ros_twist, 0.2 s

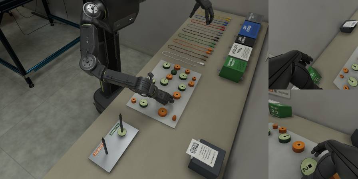R 621 -179 39, -15 44 -88, 94 34 1, 59, tips 13 3 105, 20 74 105, 6 74 105, -9 34 55, -18 33 50. L 565 108 371, 0 0 -100, -100 0 0, 81, tips 13 10 103, 18 -89 104, 3 -90 105, -11 -90 102, -24 -88 86. Base. Camera 951 -752 828, -47 47 -75, 71 70 0

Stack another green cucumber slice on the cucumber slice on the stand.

right_twist: {linear: {x: -0.002, y: -0.001, z: -0.033}, angular: {x: 0.00, y: 0.00, z: 0.00}}
right_gripper: {position: 0.051}
right_thumb: {thumb_x: 0.000, thumb_y: 0.011, thumb_z: 0.000}
right_index: {index_x: 0.000, index_y: -0.017, index_z: 0.000}
right_middle: {middle_x: 0.000, middle_y: -0.016, middle_z: 0.000}
right_ring: {ring_x: 0.000, ring_y: 0.000, ring_z: 0.000}
right_little: {little_x: 0.000, little_y: 0.000, little_z: 0.000}
left_twist: {linear: {x: 0.000, y: 0.000, z: 0.000}, angular: {x: 0.00, y: 0.00, z: 0.00}}
left_gripper: {position: 0.081}
left_thumb: {thumb_x: 0.000, thumb_y: 0.000, thumb_z: 0.000}
left_index: {index_x: 0.000, index_y: 0.000, index_z: 0.000}
left_middle: {middle_x: 0.000, middle_y: 0.000, middle_z: 0.000}
left_ring: {ring_x: 0.000, ring_y: 0.000, ring_z: 0.000}
left_little: {little_x: 0.000, little_y: 0.000, little_z: 0.000}
cmd_vel: {linear: {x: 0.000, y: 0.000}, angular: {z: 0.00}}
